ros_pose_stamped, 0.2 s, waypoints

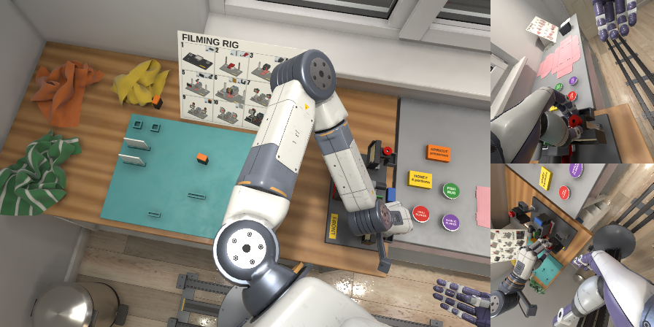R 365 -130 278, -47 88 4, 19 15 -97, 96, tips 15 -12 123, 21 106 124, 4 106 125, -13 107 122, -28 104 102. L 399 45 162, 0 1 -100, -83 56 0, 17, tips 16 -31 124, 24 -63 125, 6 -62 125, -10 -41 57, -21 -40 52. Base. Camera 38 188 1139, 21 23 -95, 74 -68 0
right_pose: {position: {x: 0.3651, y: -0.1296, z: 0.2781}, orientation: {x: -0.647, y: -0.247, z: 0.090, w: 0.716}}
right_gripper: {position: 0.0960}
right_thumb: {thumb_x: 0.0150, thumb_y: -0.0120, thumb_z: 0.1231}
right_index: {index_x: 0.0211, index_y: 0.1057, index_z: 0.1242}
right_middle: {middle_x: 0.0040, middle_y: 0.1062, middle_z: 0.1253}
right_ring: {ring_x: -0.0125, ring_y: 0.1067, ring_z: 0.1216}
right_little: {little_x: -0.0281, little_y: 0.1044, little_z: 0.1022}
left_pose: {position: {x: 0.3994, y: 0.0449, z: 0.1617}, orientation: {x: -0.471, y: 0.882, z: 0.002, w: 0.001}}
left_gripper: {position: 0.0168}
left_thumb: {thumb_x: 0.0158, thumb_y: -0.0307, thumb_z: 0.1244}
left_index: {index_x: 0.0236, index_y: -0.0629, index_z: 0.1254}
left_middle: {middle_x: 0.0055, middle_y: -0.0620, middle_z: 0.1251}
left_ring: {ring_x: -0.0097, ring_y: -0.0410, ring_z: 0.0574}
left_little: {little_x: -0.0214, little_y: -0.0402, little_z: 0.0522}
base: {forward: 0.0000, left: 0.0000, turn_left: 0.000}

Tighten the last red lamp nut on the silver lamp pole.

right_pose: {position: {x: 0.3648, y: -0.1297, z: 0.2778}, orientation: {x: -0.647, y: -0.247, z: 0.090, w: 0.716}}
left_pose: {position: {x: 0.3994, y: 0.0449, z: 0.1627}, orientation: {x: -0.351, y: 0.936, z: 0.002, w: 0.001}}
left_gripper: {position: 0.0020}
left_thumb: {thumb_x: 0.0158, thumb_y: -0.0507, thumb_z: 0.1174}
left_index: {index_x: 0.0226, index_y: -0.0538, index_z: 0.1223}
left_middle: {middle_x: 0.0055, middle_y: -0.0529, middle_z: 0.1211}
left_ring: {ring_x: -0.0097, ring_y: -0.0415, ring_z: 0.0565}
left_little: {little_x: -0.0211, little_y: -0.0404, little_z: 0.0519}
